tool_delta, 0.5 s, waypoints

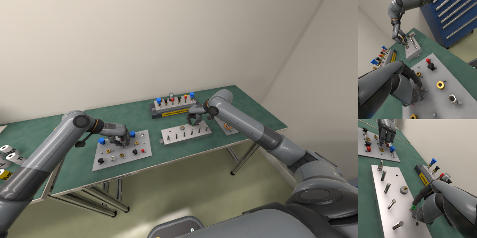R 79 488 458, -5 100 -3, -81 -2 58, 1, tips 15 34 123, 25 58 125, 6 44 64, -14 43 57. L -273 505 337, 4 100 1, -93 4 -38, 4, tips 17 -30 124, 24 -58 125, 6 -44 75, -13 -40 67. Base. Head -14 45. Camera 532, 0 71 71, 100 0 0

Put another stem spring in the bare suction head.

R446475478500499481517t502489500i501511500m500499510r500498508 L500500500500500500496t501490497i499509497m500500497r500500497 B500500500
